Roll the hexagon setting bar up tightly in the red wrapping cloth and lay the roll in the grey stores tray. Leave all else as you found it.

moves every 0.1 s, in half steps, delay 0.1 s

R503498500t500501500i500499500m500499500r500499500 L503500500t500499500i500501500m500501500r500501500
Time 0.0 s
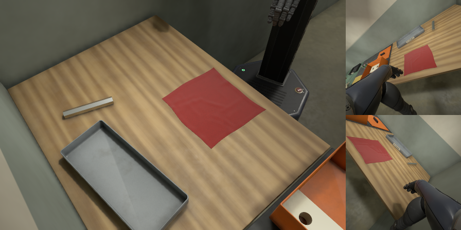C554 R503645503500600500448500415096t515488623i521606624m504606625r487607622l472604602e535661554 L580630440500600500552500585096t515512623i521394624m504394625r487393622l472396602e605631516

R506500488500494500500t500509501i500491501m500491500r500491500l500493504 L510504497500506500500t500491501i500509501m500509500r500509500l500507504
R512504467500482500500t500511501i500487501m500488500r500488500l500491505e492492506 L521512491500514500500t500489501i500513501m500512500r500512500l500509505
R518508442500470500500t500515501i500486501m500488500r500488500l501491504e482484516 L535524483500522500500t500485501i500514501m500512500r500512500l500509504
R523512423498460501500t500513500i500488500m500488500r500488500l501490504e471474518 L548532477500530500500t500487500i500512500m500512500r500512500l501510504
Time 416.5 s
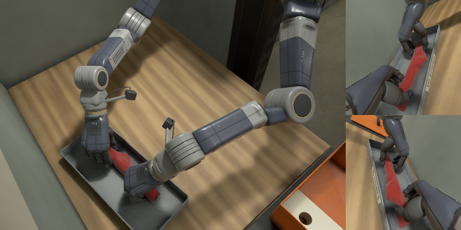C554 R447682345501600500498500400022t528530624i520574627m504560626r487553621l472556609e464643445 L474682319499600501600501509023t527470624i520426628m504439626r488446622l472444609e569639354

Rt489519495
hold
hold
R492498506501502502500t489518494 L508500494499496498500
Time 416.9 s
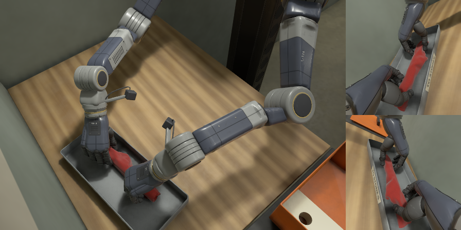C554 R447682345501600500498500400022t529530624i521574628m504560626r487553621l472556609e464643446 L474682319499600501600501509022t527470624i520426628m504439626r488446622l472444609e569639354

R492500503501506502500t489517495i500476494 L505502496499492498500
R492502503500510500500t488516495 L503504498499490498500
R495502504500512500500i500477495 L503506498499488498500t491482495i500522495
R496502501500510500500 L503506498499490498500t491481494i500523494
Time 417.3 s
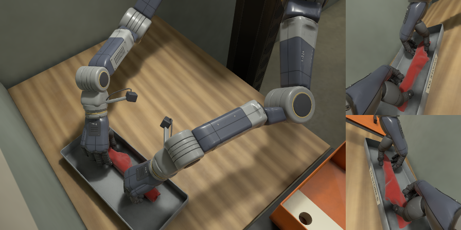C554 R447682344501600500493500400023t528529624i521573627m504560626r487553621l472556609e464643445 L474682319500600501599500515023t526471624i521427627m504439626r488446622l472444609e569639354

R496504501500508500500t490519495 L502506496499492498500t492480494m500508497
Rt491519495
R495504504501502502500t491519495m500494498
R495504504501500502500t491518495 Li499521495
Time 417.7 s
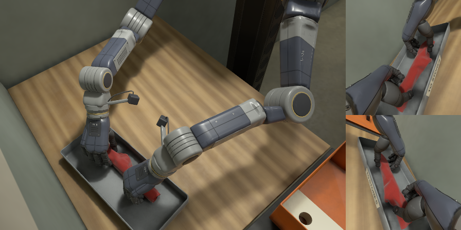C554 R447682344501600499486499401023t526527625i522571628m504559625r487553621l472556609e465643445 L473682319500600500598500521023t525472625i522429627m503440626r488446622l472444609e569640354

Ri499480495 Lt492480494m501506498
Rt491518495i499481495 Li499520495
R501500502500500500500t491517496 L501500502500500500500
hold
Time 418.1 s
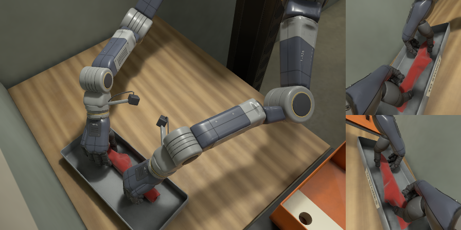C554 R447682344500600500486500401023t526526625i522571628m504559626r487553621l472556609e465643445 L473682319500600500598500521023t525472625i521429627m504440626r488446622l472444609e569640354

hold
hold
R501498502500500500500 L501498502500500500500
hold
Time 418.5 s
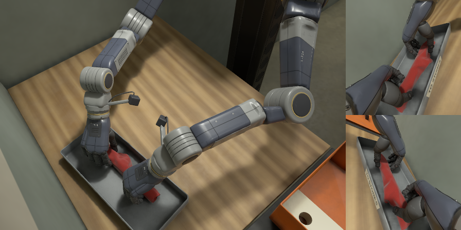C554 R447682343501600500485500401024t526525625i521570627m504558626r487553621l472556609e465643445 L473682319499600501598501522023t524473625i521429627m504440626r488446622l472444609e569640354

hold
hold
R501498502500500500500 L501498502500500500500
hold
Rt492519495
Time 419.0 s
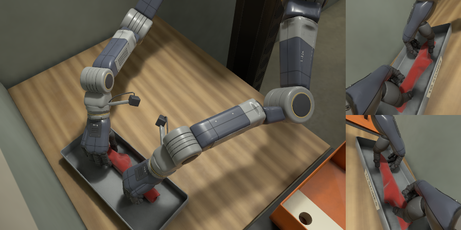C554 R447682343501600500484500401024t525525625i521569627m504558626r487553621l472556609e465643445 L473682319499600501597500523023t524473625i521430627m504440626r488446622l472444609e569640354

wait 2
R499500506t495516496i499484496m500498499r500502501l500501500 L501500502t496482495i499517496m501504498r500498500l500498500
R496502508500496500500t493505498i500495498m500508500r499513502l498512502 L506504501499502498500t493495498i500506498m500494499r499487501l498489502
R493502508t490490499i500509498m500516500r500525501l499522501 L509506498t491511500i500492499m500481500r499475501l499477501
R493502508501496502500t490484500i500514498m500520500r500528499l500525500 L508506497499502498500t491518500i500487498m500477500r500473500l501477500
Rt491483500i500513499l501516499 Lt492519500i500488498l501483498
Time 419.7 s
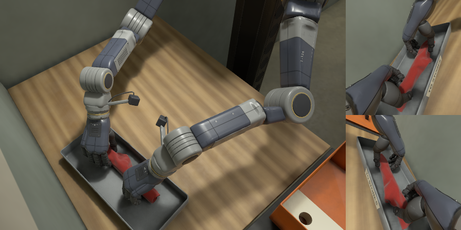C554 R446683344501600500486500401030t522524624i521573627m504565625r487566623l470567611e465643445 L473683318500600500598500522029t521474624i521426627m504433625r487434623l471433611e570640354

Rt497490500m500512500l502511498 Lt497512499l501489498
Rt499497500i500502500 L501498504t499503500i500498500
hold
Rt501501500 Lt501499500
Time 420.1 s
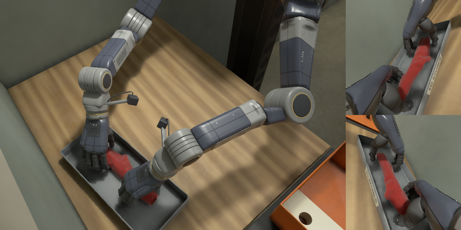C554 R446683344500600500487500401061t514508625i521585626m504583626r487585622l472586609e465643445 L474683318500600500598500521062t514492624i521415625m504416626r488416622l472414609e570640354

Ri500499500
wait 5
R501498502
hold
hold
hold
L500496503
R500490503500502500500 L501490502
R500476503500504500500 L502476503500498500500
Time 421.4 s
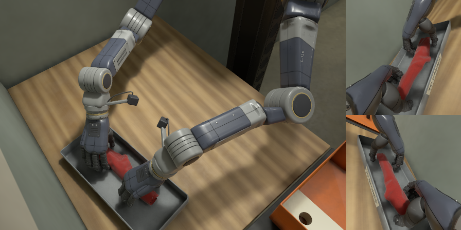C554 R446683344500600500487500401060t515509625i521584626m504584626r487585622l473587609e465643445 L474683318500600500598500521060t515491624i521416625m504416626r488415622l472413609e570640354

R501464504500504500500 L502462503498496501500
R502456503500504500500 L500456503498494501500
R501456502499506498500 L500456503500494500500
R501464502 L500464503
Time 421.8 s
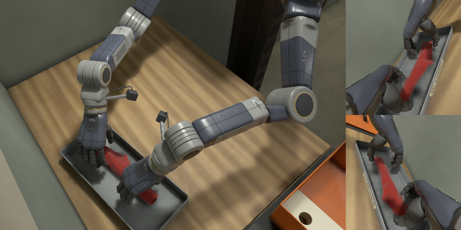C554 R446676344500600500484500401060t515509625i521584626m504584626r487585622l473587609e464642444 L474676318500600500597501524060t515491624i521416626m504416626r488415622l472413609e570638353

R500476503500502500500 L501476502500498500500
hold
L501496502
L500498503
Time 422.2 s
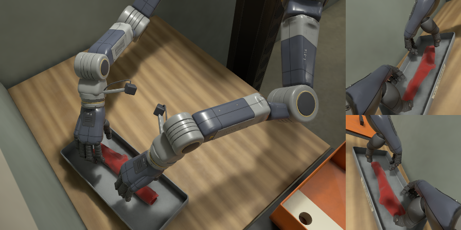C554 R446671344500600500482500402060t515509625i521584626m504584626r487585622l473587609e463640444 L474671318500600500596500526060t515491624i521416626m504416626r488415622l472413609e570636352

R502498503
hold
R501498504 Lt500503500i500497500m500497500r500496499l500497500
R495492517 L497498510500494500500t500511500i500488500m500488500r500488499l501492498
R488482533 L494498518500488500500t500517500i500482500m500480500r500480500l501487495
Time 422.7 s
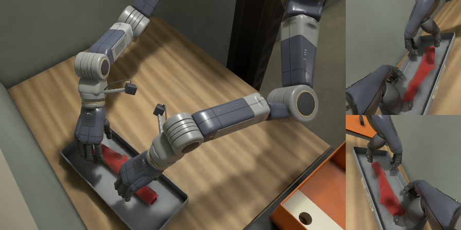C554 R446671344501600500482500402060t515509625i521584626m504584626r487585622l473587609e463640444 L474671318500600500596500526061t515491624i521415626m504415626r488415622l472412609e570636352

R481472550 L487498528500484500500t500518498i500485499m500482499r500485500l501489495
R477466561 L483498534499478498500t500511498m500489499l500492496
R475464565 L480498536499474498500i500497499r500496500l499495497e485500504
R475462568 L478498537500472500500r500497500e482498504
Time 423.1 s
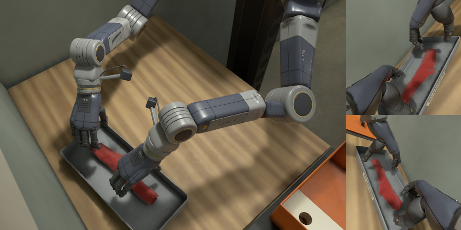C554 R442665354500600500482500402060t515509625i521584626m504584626r487585622l473587609e460643450 L471671323500600500592500538096t515510623i521399626m504395625r488396622l473399604e569638353

R476464567 L478498540500470500500
R477466561 L480498539500470500500
R481474548 L482502535500474500500
R488482533 L485506530500476500500
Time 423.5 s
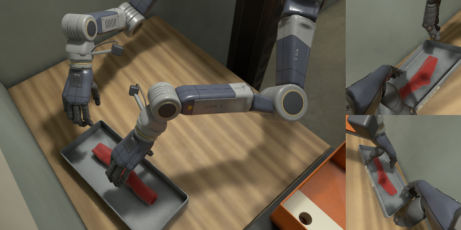C554 R436657368500600499482500402060t515509625i521584626m504584626r487585622l473587609e457646458 L466671331500600500581500558096t515512623i521395624m504394625r487393622l473399604e564638355

R495490517 L490510523500482500500
L495514517500488500500
L496520511500494500500
L498526507
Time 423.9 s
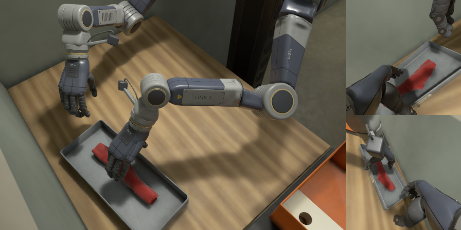C554 R435655372501600500482500402060t515509625i521584626m504584626r487585622l473587609e456646460 L463673336500600500572500569096t515512623i521395624m504394625r487393622l473399604e560639357

L499528506
L501528504
L501526502
L501524502
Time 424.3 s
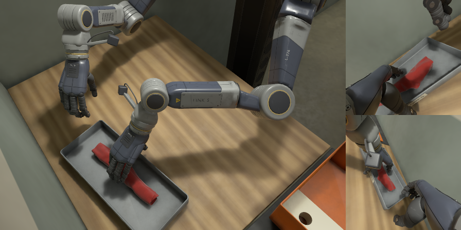C554 R435655372501600500482500402060t515509625i521584626m504584626r487585622l473587609e456646460 L463679337500600500572500570096t515512623i521395624m504394625r487393622l473399604e560642359

L501514502
L501504502
R502498503
hold
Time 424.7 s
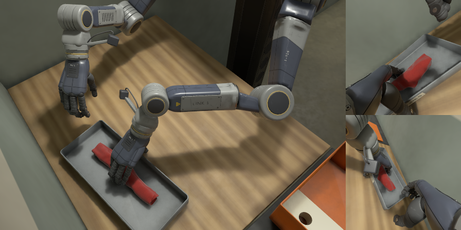C554 R435655372501600500482500402060t515509625i521584626m504584626r487585622l473587609e456646460 L463683337500600500572500570096t515512623i521395624m504394625r487393622l473398604e560643360

hold
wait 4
L507498505e502496496
L511498511
L513498513
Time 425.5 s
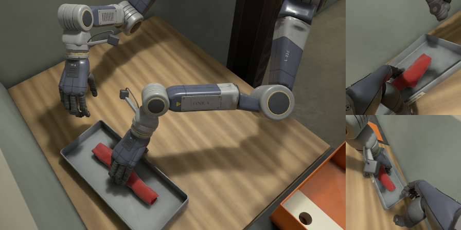C554 R435655372501600500482500402060t515509625i521584626m504584626r487585622l473587609e456646460 L463683338500600500572500570096t515512623i521395624m504394625r487393622l473398604e561643359

L513498513500498500500
L513500513
L513500513
L513500513
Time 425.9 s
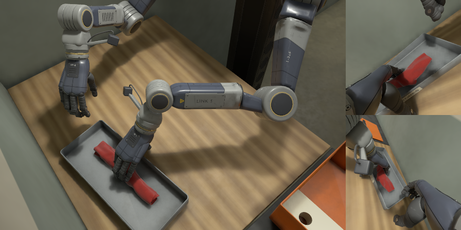C554 R435655372501600500482500402060t515509625i521584626m504584626r487585622l473587609e456646460 L465683340500600500571500570096t515512623i521393624m504392625r487393622l472398603e563645360

L514500514m500503501
L514502514
L514502514i499503501
L514502514502498499500m500504501
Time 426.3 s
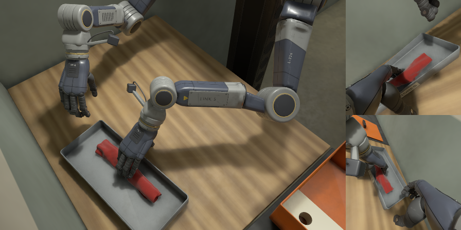C554 R435655372501600500482500402060t515509625i521584626m504584626r487585622l473587609e456646460 L468682342499600500571501570096t515512623i521392623m504391625r487392621l472398603e565646360

L514502517m500506501
L515504516i500505502r500503501
L515504516m500507501
Lm500507501r500504501
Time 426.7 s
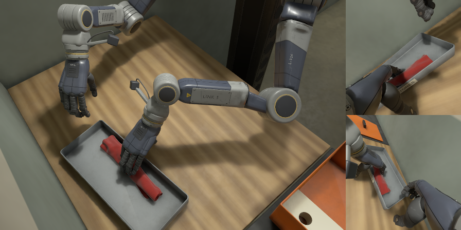C554 R435655372501600500482500402060t515509625i521584626m504584626r487585622l473587609e456646460 L470682345499600499571501571096t515512623i521393624m504391625r487391621l472397603e567648361

Li500505501m500508501r500504501
Li500505501r500504501
Lr500504501
Li500504502m500507502r500504501
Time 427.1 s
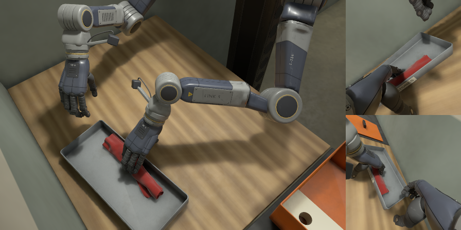C554 R435655372501600500482500402060t515509625i521584626m504584626r487585622l473587609e456646460 L471682346499600499571501571096t515512623i521394624m504392625r487392621l472397603e567649361

Lm500508502
Lr500504502
hold
L499504498502502499500i500503501
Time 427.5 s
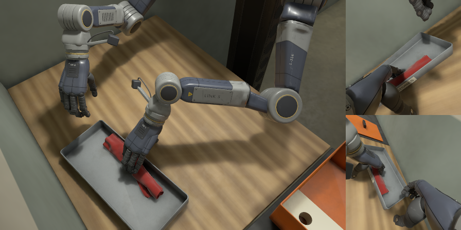C554 R435655372501600500482500402060t515509625i521584626m504584626r487585622l473587609e456646460 L471682346499600499571501571096t515512623i521395624m504393625r487393621l472397603e567649361

L491502492502506499500r500504501
L492496486502508499500
L495486481500510500500i500499499r500500499e496480485
L504468479500512500500i500497499m500498499r500497499
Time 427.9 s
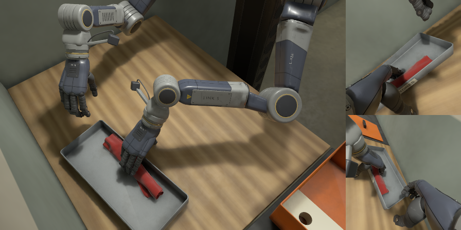C554 R435655373501600500482500402060t515509625i521584626m504584626r487585622l473587609e456646460 L469682344500600500573500568096t515512623i521398625m504399626r487396623l472397603e566647361

L515452478500516500500m500494499
L524448479500518500500
L530448477500520500500
L538452470500522500500
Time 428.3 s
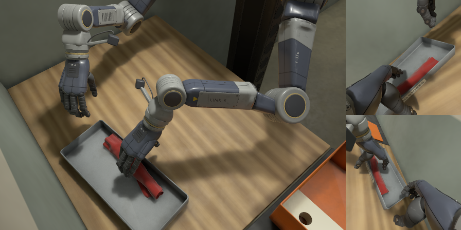C554 R435655372501600500482500402060t515509625i521584626m504584626r487585622l473587609e456646460 L472674339500600500581500559096t515512623i521394624m504395626r487394622l472397603e569643356

L548454464500526500500m500499500
L556458461500528500500e546480481
L557462460500528500500
L548470467500524500500
